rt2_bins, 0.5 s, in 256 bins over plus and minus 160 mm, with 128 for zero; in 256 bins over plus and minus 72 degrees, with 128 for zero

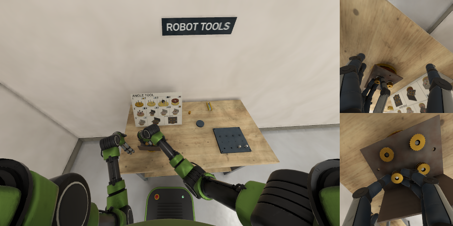R 457 175 75, 0 0 -100, -31 -95 0, 19, tips 0 -19 146, 12 18 147, -12 17 147. L 447 307 97, 13 -22 -97, 86 50 0, 126, tips 0 75 145, 12 -74 147, -12 -74 147. Base. Head 0 52. Camera 108 2 887, 62 0 -78, 0 -100 0

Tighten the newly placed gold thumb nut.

0 128 128 128 128 128 128 189 128 124 128 128 133 128 128 133 128 128 128 128 128 128 128 0 128 128 128 128 128 128 128 128 128 128 128 128 128 128
